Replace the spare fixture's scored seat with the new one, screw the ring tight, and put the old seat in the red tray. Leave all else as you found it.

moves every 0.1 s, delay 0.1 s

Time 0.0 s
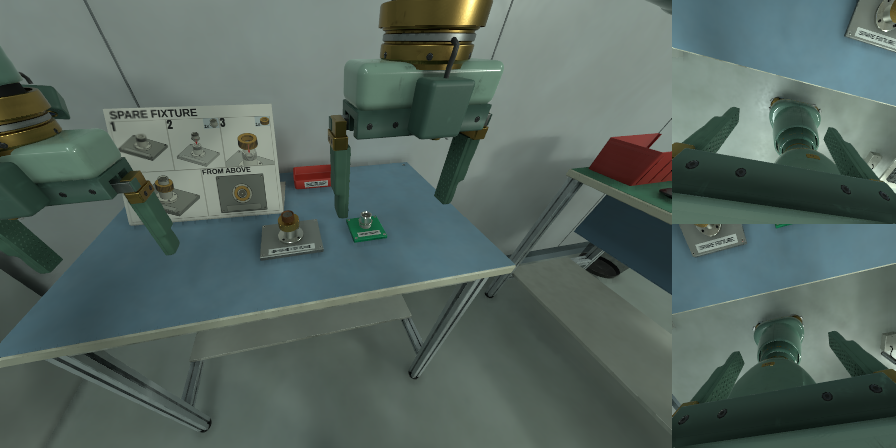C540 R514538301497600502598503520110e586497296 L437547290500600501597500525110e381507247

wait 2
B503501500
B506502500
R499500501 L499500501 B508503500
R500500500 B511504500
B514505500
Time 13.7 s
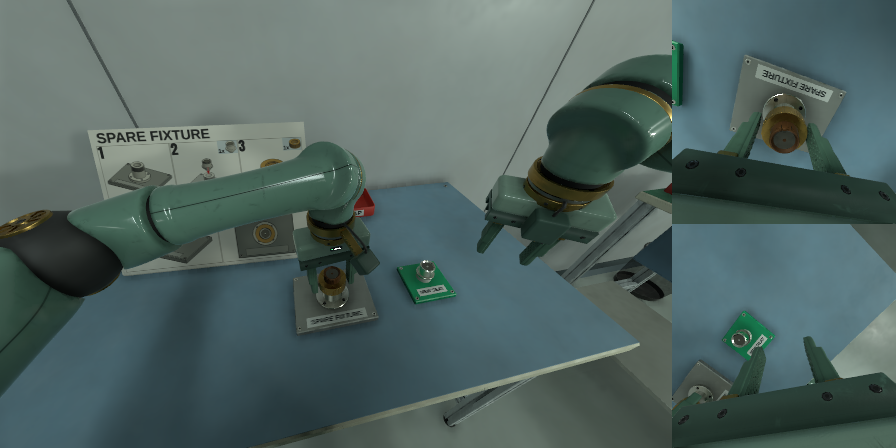C540 R566570314506598520590503456050e627528273 L496587314500600499403500476057e430544288

L500500500501556500500
L500499499500555500500
L500500499500556500500
L500500499500556500500e503508499
L500500499500552500500e500501500
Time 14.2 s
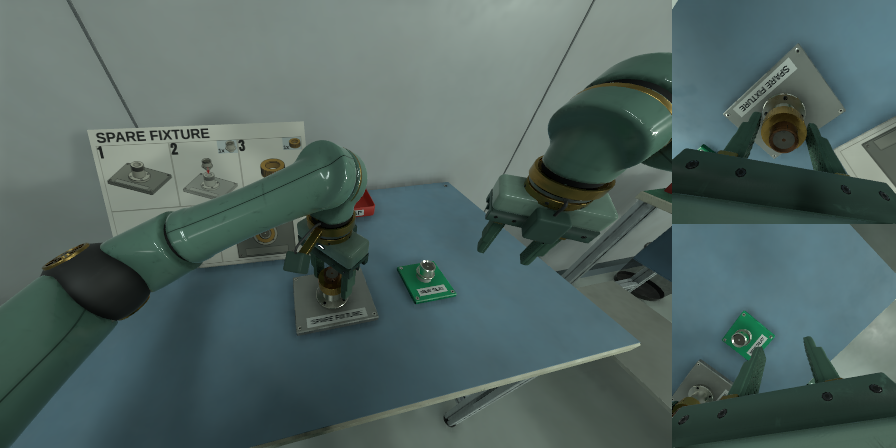C540 R566570314506598520590503456050e627527273 L498587314499600499431500572057e432555287

L500499500500532500500
L500500500500511500500
hold
L500500499500499500460
L500499499500499500460
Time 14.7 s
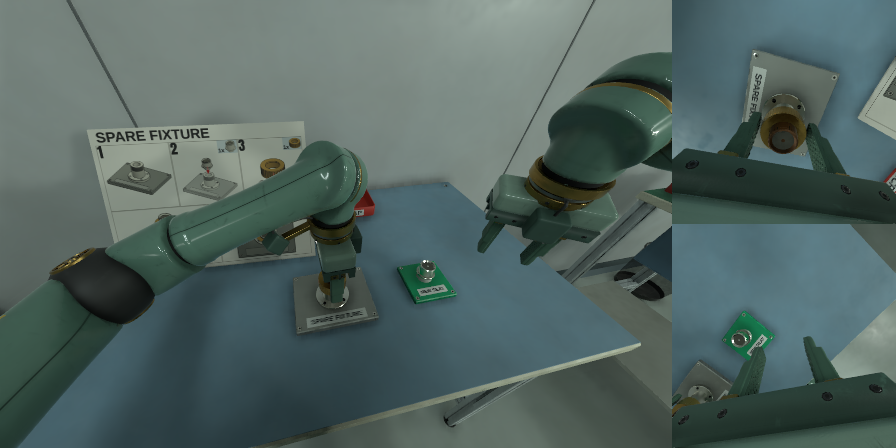C540 R566569314506598520590503456050e627527273 L499587313499600500474500597057e433556287

L500499500501500500460
L500499500501500500490
L500499500500500500490
L500499500500500500490
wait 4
L500499500500477500500
L500499500500454500500
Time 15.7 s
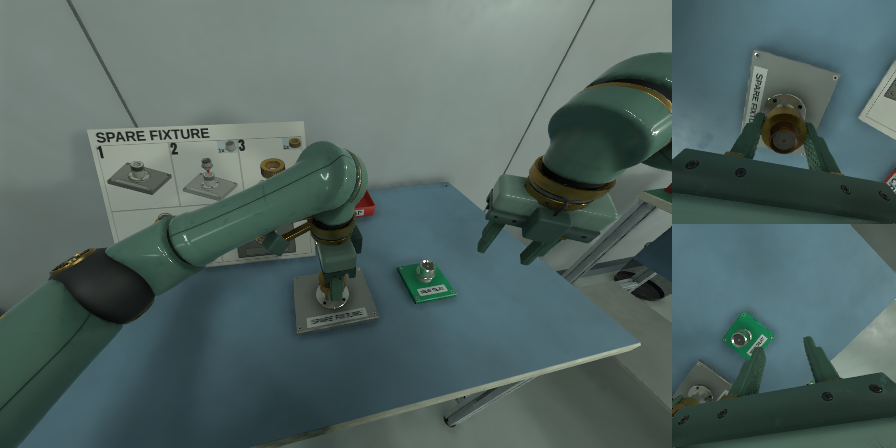C540 R566569314506598520590503456050e627527273 L499587313499600500470500595049e433556287

L500499499500445500500
L500499499500444500500
L500499499500444501500
L500499499500445500500
L500499499500445500500
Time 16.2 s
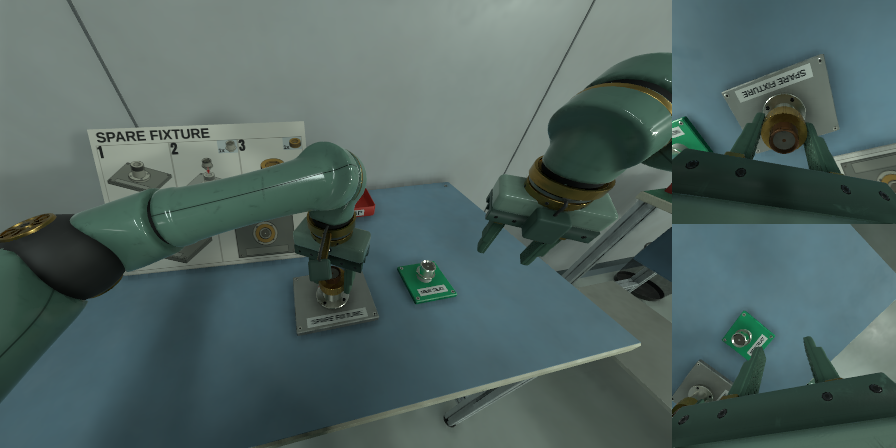C540 R566570314506598520590503456050e627527273 L497587315500600500403500524049e430544288

L500499499499444500500
L500499499499444500500e501482499
L500499499500445500500
L500499499500445501500
L500499499500445501500
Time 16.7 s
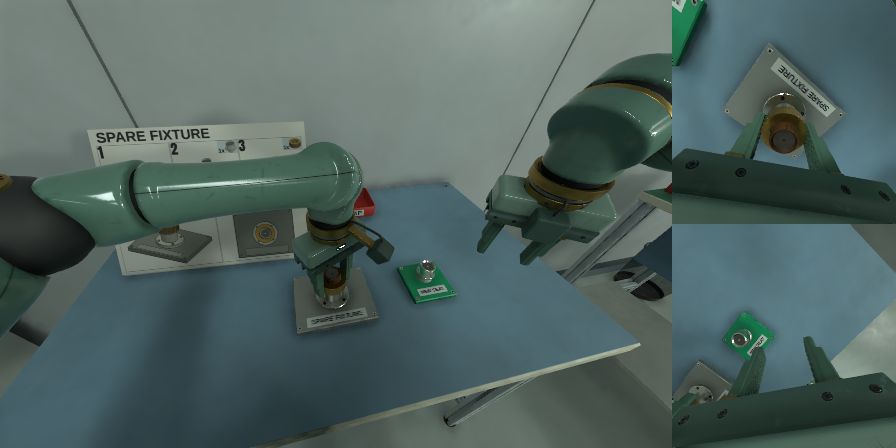C540 R566570314506598520590503456050e627527273 L495587313501600499431500428049e429533287

L501499499500444500500
L501499499500444500500
L501499499500445500500
L501499499500445500500
L501499500500445500500
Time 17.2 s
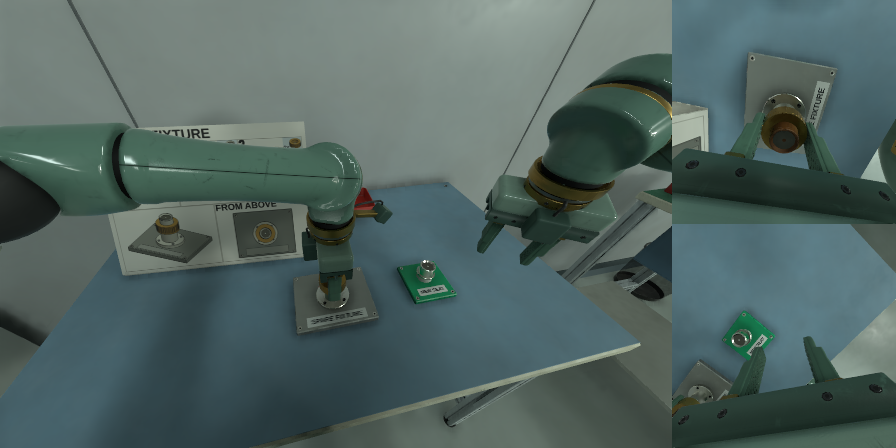C540 R566570314506598519590503456050e627527274 L495587311501600500528500404049e431521285

L501499500500444500500
L501499500500444500500e511477492
L501499500500444500500
L501499500500445500500
L500499500500445500500e508487494
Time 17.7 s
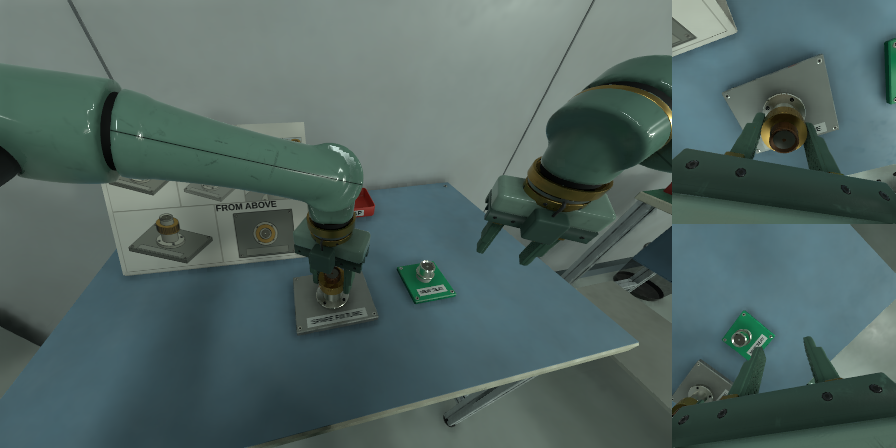C540 R566570314506598520590503456050e627528274 L497587310500600501597500476049e436509282

L500499500500444500500e504494497
L500499500500448500514e500500500
L500499500500468500509
hold
hold
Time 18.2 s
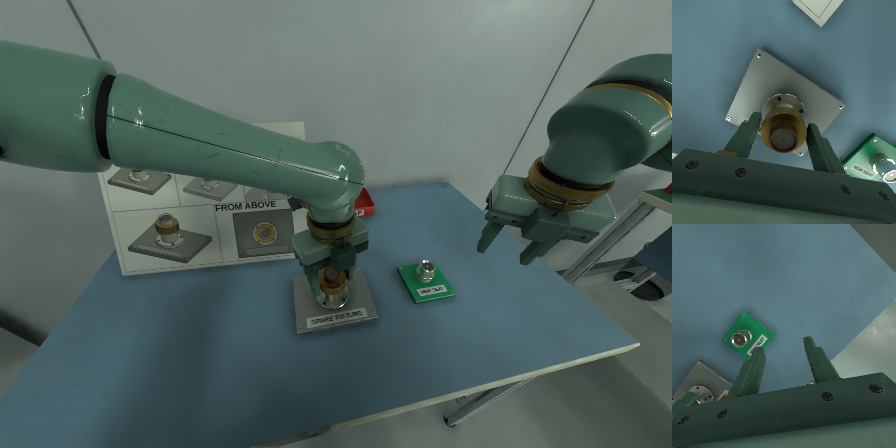C540 R566570314506598520590503456050e627527273 L499587310500600501584500554058e438506280

L500500499500504500500
L500500499500523500500
L500499499500544500500
L500499500500554500500
L500500500500556500500
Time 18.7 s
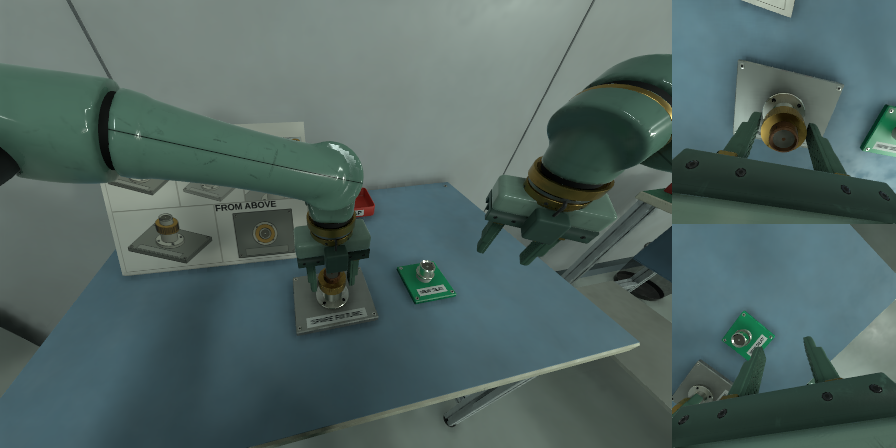C540 R566570314506598520590503456050e627528273 L498587309500600501599500513058e436509282

L500500500500556500500
L500500499500556500500
L500500499500555500500
L500500500500555500500
L500500500500555500500
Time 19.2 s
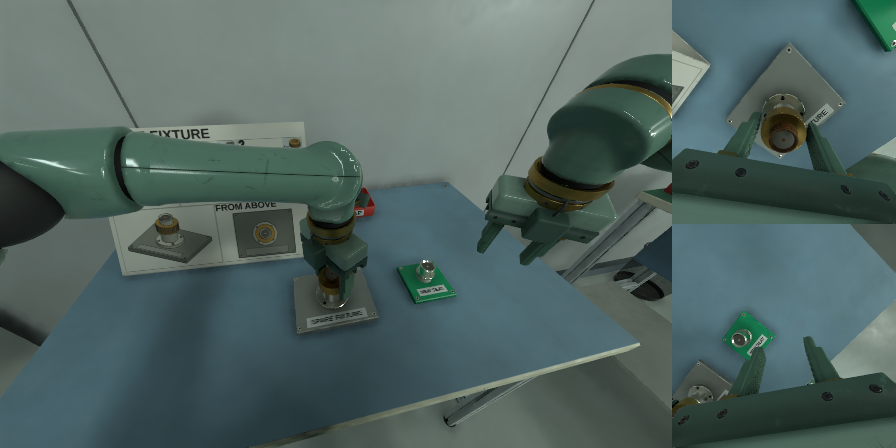C540 R566570314506598520590503456050e627528273 L496587310501600500560499420058e431522286

L500500499500555500500
L500500499501555500500
L500499500501556500500
L500499499500556500500
L500500499500555500500
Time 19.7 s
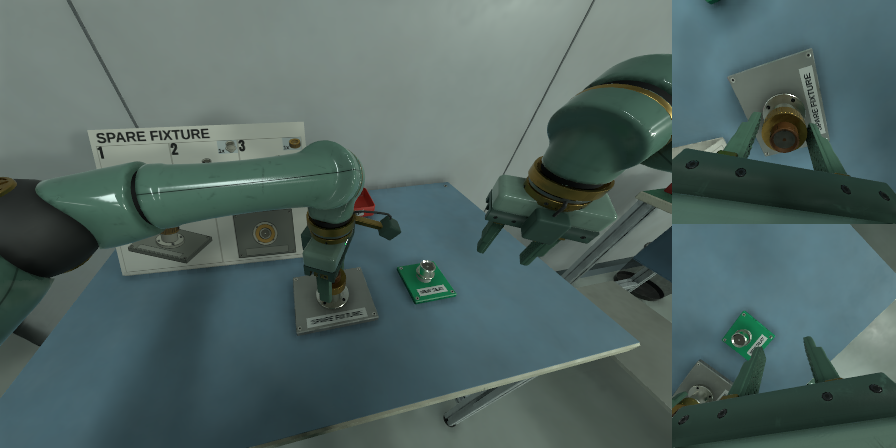C540 R566570314506598520590503456050e627528273 L495587312501600499461500408058e429534288

L500501499500555500500
L500500499500555500500
L500500500501556500500
L500500500501556500500e505524500
L500500499500556500500
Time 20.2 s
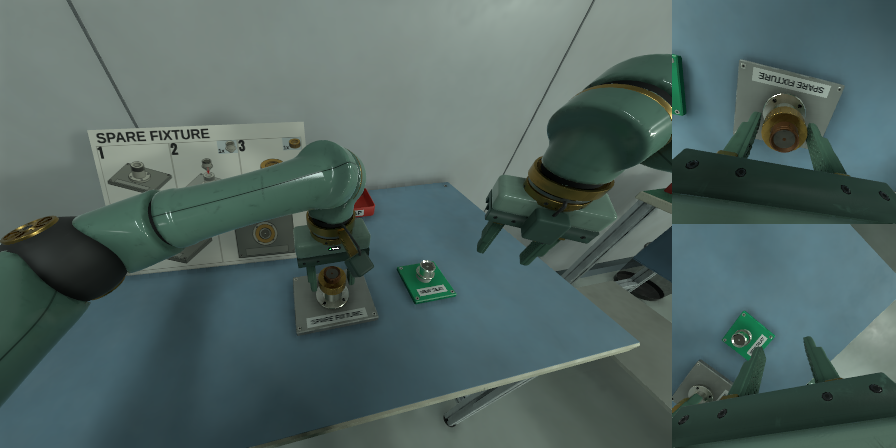C540 R566570314506598520590503456050e627528273 L496587314500600499403500476058e430545288

L500500499500555500500
L500500500501555500500
L500500499500555500500e504511498
L500500499500555500500e503502500
L500499499500552500500e500499500
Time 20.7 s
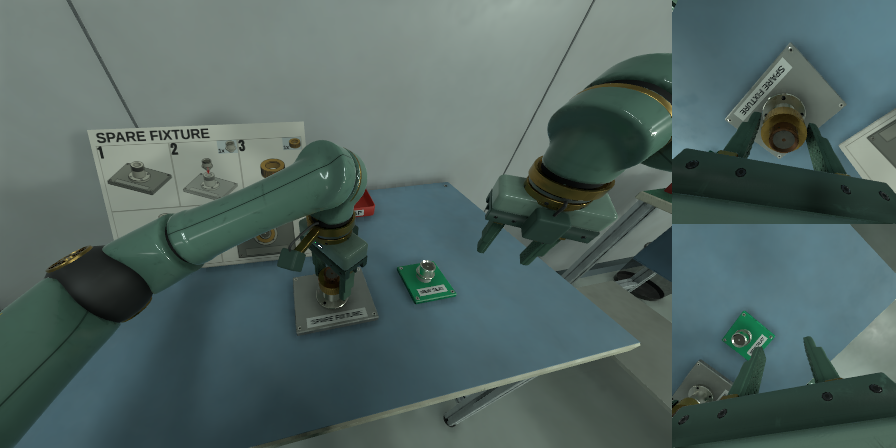C540 R566570314506598520590503456050e627528273 L499587314500600499438500579058e432555287

L500500499500533500500
L500499500
hold
L500499500500500500460
L500500499500500500460
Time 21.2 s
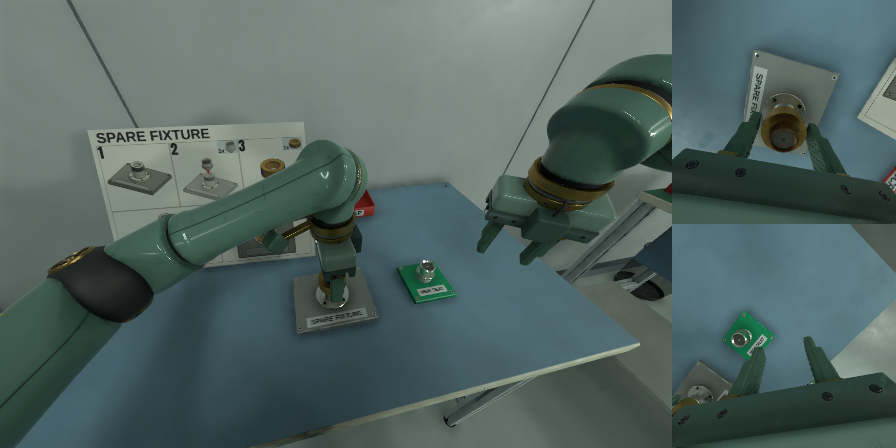C540 R566570314506598520590503456050e627528273 L499587313499600499474500596053e433555287

L500500499501499500490
L500500499500499500490
L500500499500500500490
hold
hold
L500500499500477500500
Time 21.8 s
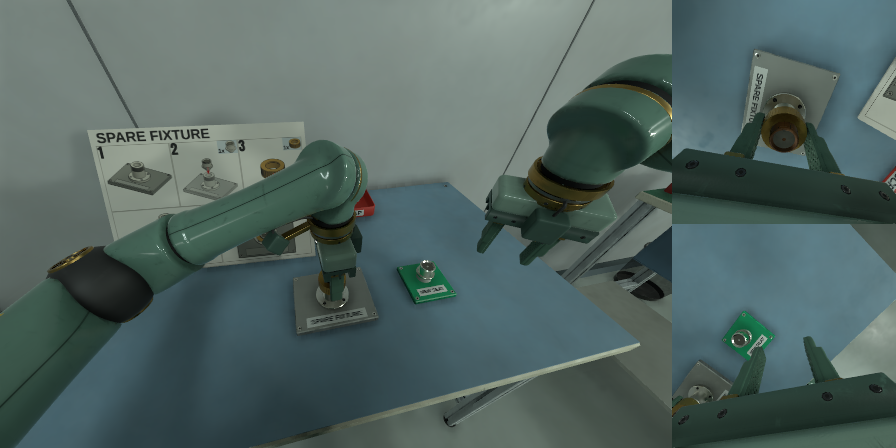C540 R566570314506598519590503456050e627528273 L499587313499600500473500596049e433555287

L500500499500454500500
L500500499500445500500
L500500499500444500500
L500500499500444500500
L500500499500444500500
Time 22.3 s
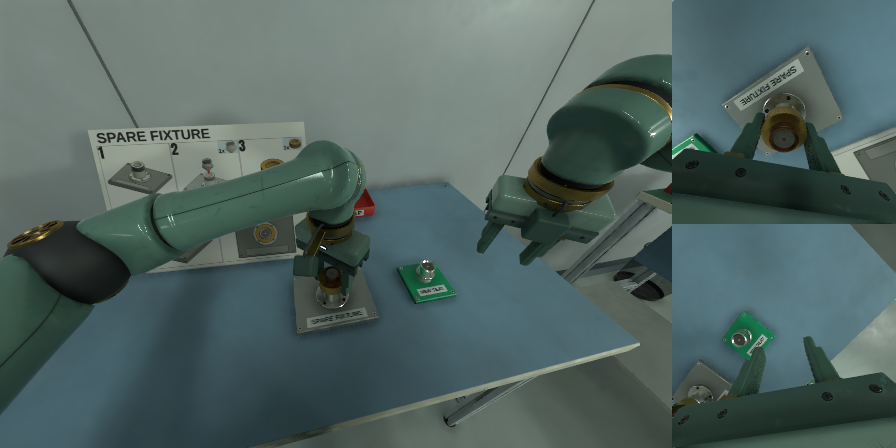C540 R566570314506598520590503456050e627528274 L498587315500600500410500543049e430546288

L500500499499444500500e499480500
L500500499499444500500
L500500499500444500500
L500500499500445500500
L501500499500445500500
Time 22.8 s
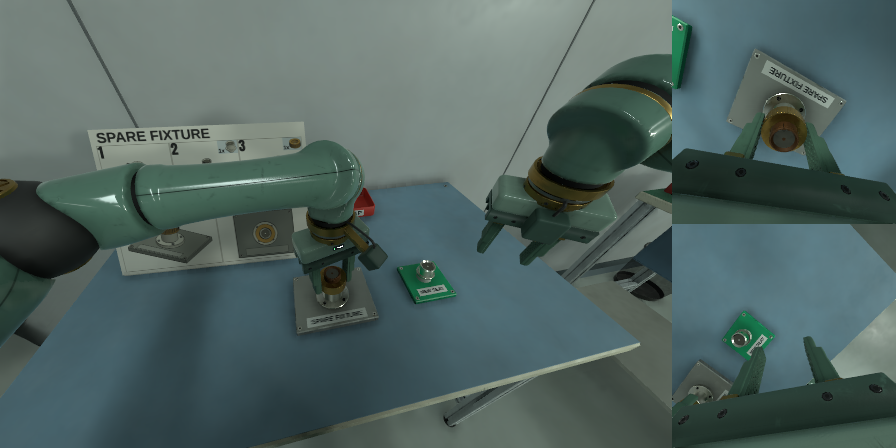C540 R566570314506598520590503456050e627528274 L495587314501600500418500443049e429534288

L501500499499445500500
L501500499499445500500
L501500499500445500500
L501500499500444501500
L501500499499444501500
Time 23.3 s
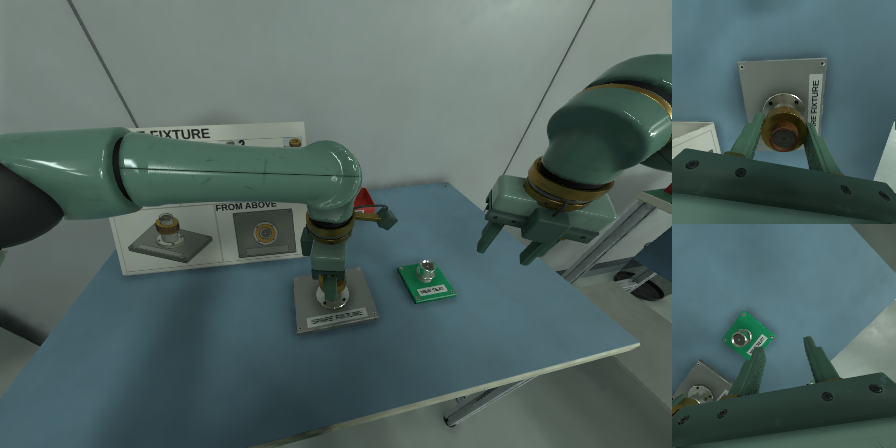C540 R566570314506598520590503456050e627528274 L495587311501600500507500400049e430523286

L501500500499445500500
L501500500500445500500
L501500500500444500500
L501500500500445500500
L501500500500445500500
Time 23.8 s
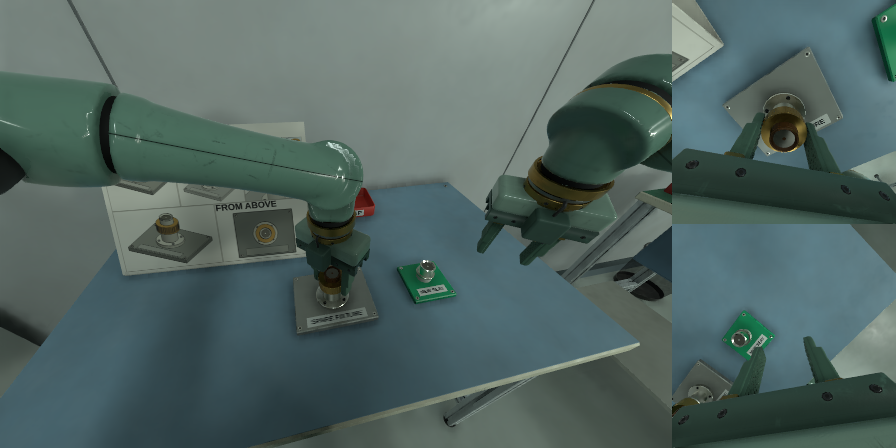C540 R566570314506598520590503456050e627528274 L497587309500600500590500457049e435511282

L500500500500444500500e509487494
L500500500500444500500e502496498
L500500500500449500515e500500500
L500500500500468500508
L500500500500492500500
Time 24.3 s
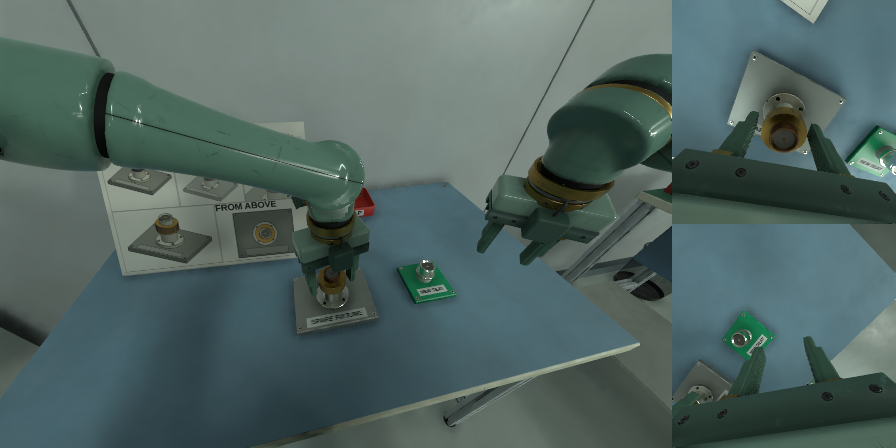C540 R566570314506598519590503456050e627527273 L499587310500600501587500550064e438505280

L500499499500521500500
L500499499500544500500
L500500500500554500500
L500500500500556500500
L500500500500556500500
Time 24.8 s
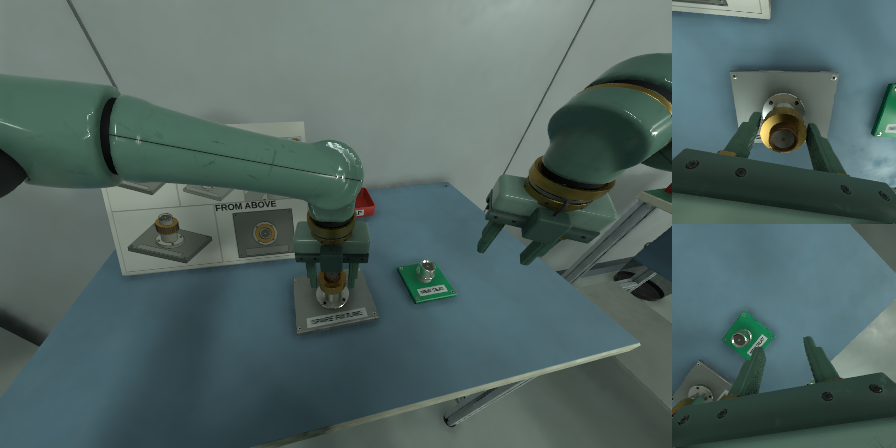C540 R566570314506598520590503456050e627527273 L498587309500600500600500502057e435511282

L500500499500556500500
L500500500500555500500
L500500500500556500500
L500500499500556500500
L500500499500555500500
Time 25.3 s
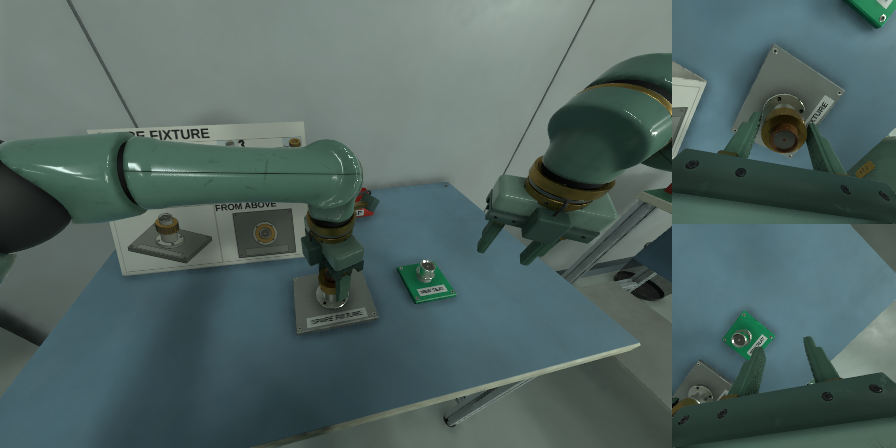C540 R566570314506598520590503456050e627527273 L496587310501600500552499414057e430524286

L500500499500555500500
L500499500501555500500
L500499500501555500500
L500500499500556500500
L500500499500556500500
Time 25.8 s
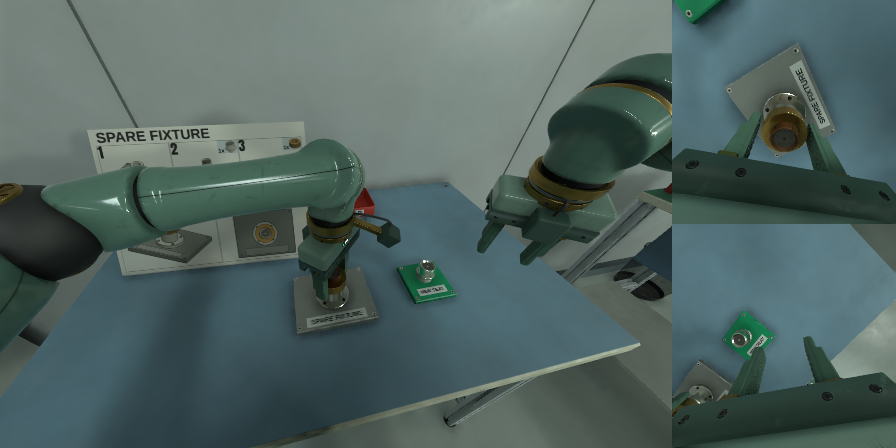C540 R566570314506598520590503456050e627528273 L495586313501600499444500417057e429536288

L500500499500556500500
L500500499500555500500
L500500500500555500500e506523500
L500500500501555500500
L501500499501556500500
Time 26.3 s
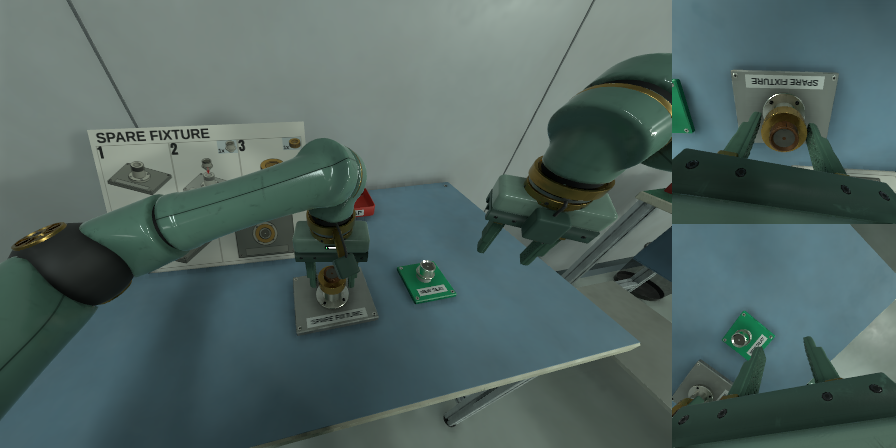C540 R566570314506598520590503456050e627527273 L497587315500600499400500507057e430547288

L500500499500556500500
L500500499500555500500e504511499
L500500499500555500500e502505499
L500499499500552500500e501500500
L500499500500532500500
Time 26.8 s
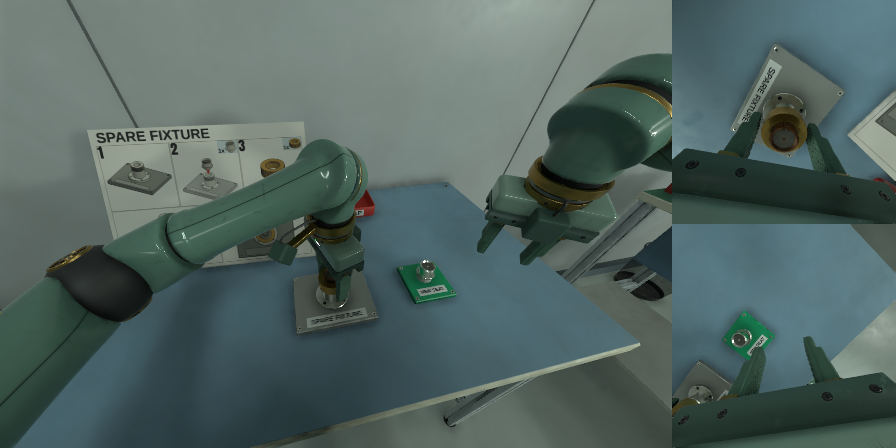C540 R566570314506598520590503456050e627528273 L499587314499600500455500589057e433555287

L500500500500512500500
hold
L500499499500499500460
L500499499500499500460
L500499500500500500490
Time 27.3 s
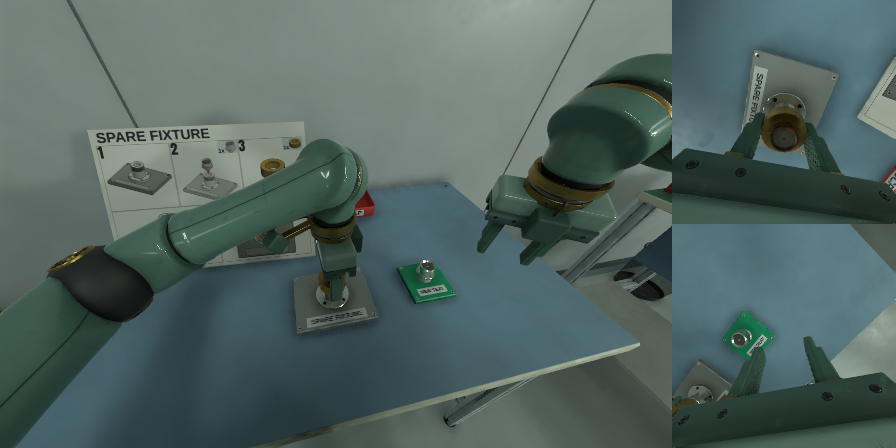C540 R566570314506598520590503456050e627527273 L499587313499600500473500596049e433555287

L500499500500500500490
L500499500500500500490
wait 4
L500499499500477500500
L500499499500453500500
L500499499500444500500
L500499499500444500500
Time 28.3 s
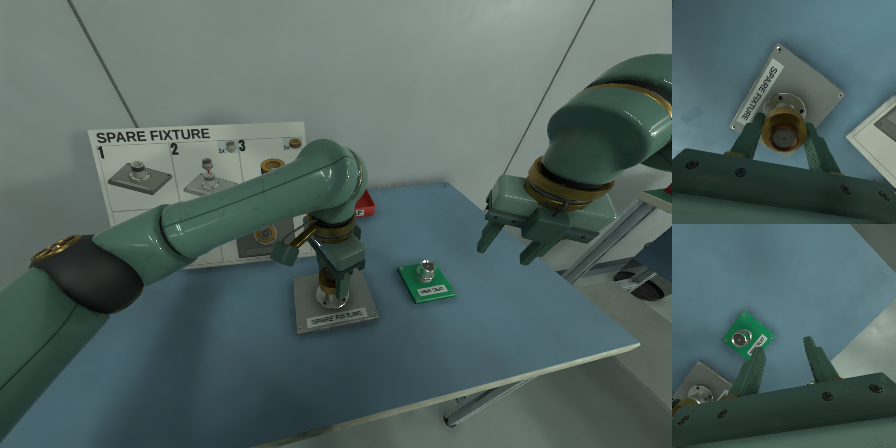C540 R566570314506598520590503456050e627528273 L499587314500600499435500576049e432551288

L500499499500445500500
L500499499500444500500
L500499499500445500500
L500499499500444500500
L500499499500444500500
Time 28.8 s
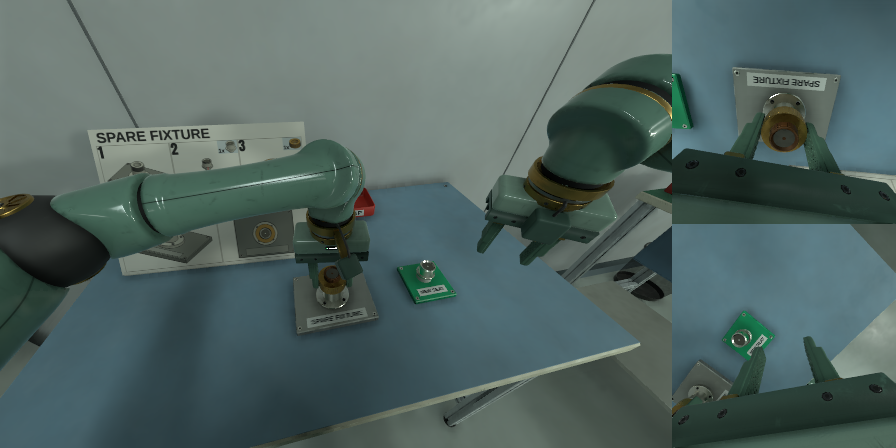C540 R566570314506598519590503456050e627528273 L496587314500600499402500482049e429538288

L500499499499445500500
L501499499499445500500
L501499499500445500500
L501499499500445501500
L501498499499444500500
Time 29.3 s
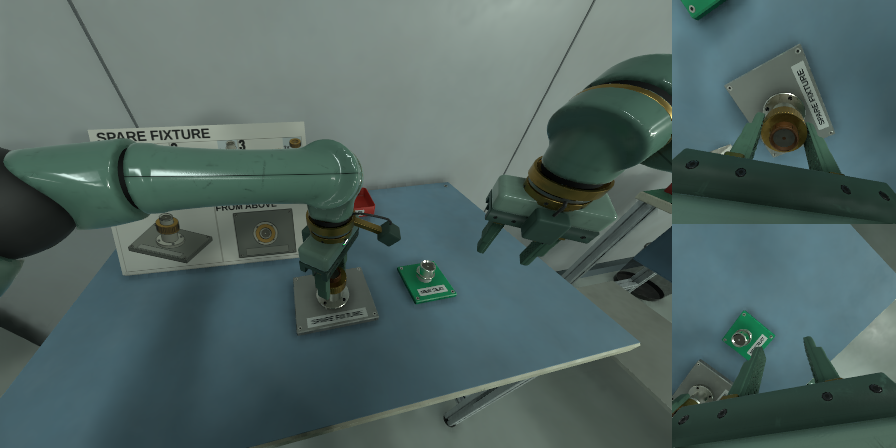C540 R566570314506598520590503456050e627528273 L495586312501600500466500406049e430526287

L501498499500444500500
L501498499500444500500
L501498500499445500500
L501498500499445500500
L501498500500445500500
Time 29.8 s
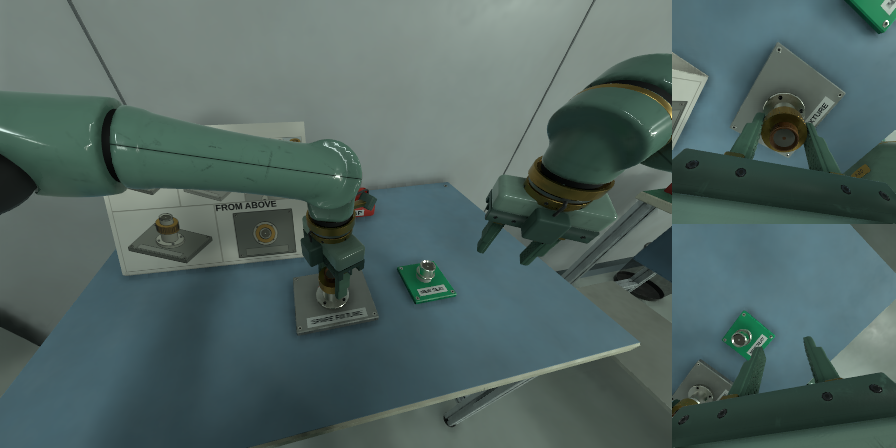C540 R566570314506598520590503456050e627527274 L496586310501600500564500424049e433514284

L501498500500445500500
L501497500500444500500e510484493
L500497500500444500500e506491496
L500497500500445500500e501498499
L500497500500448500500e501498499
